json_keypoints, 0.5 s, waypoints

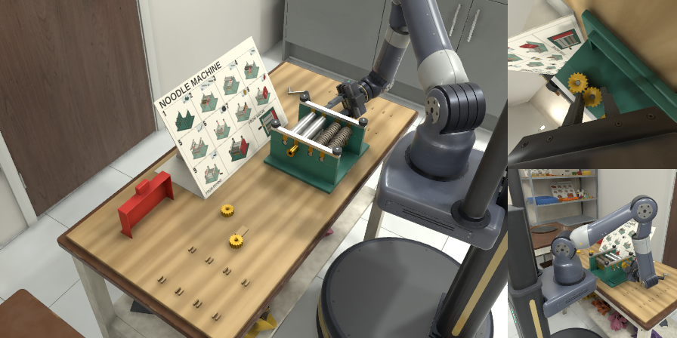R 400 -88 850, 39 91 -16, -49 5 -87, 33. Base. Camera 6 1105 1791, 35 -64 -69, -87 -49 1
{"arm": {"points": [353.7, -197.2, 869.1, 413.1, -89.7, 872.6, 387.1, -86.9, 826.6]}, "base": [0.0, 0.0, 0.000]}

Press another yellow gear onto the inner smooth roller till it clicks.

{"arm": {"points": [352.8, -196.4, 867.6, 415.8, -89.7, 875.9, 384.4, -86.0, 820.4]}, "base": [0.0, -0.2, -0.001]}
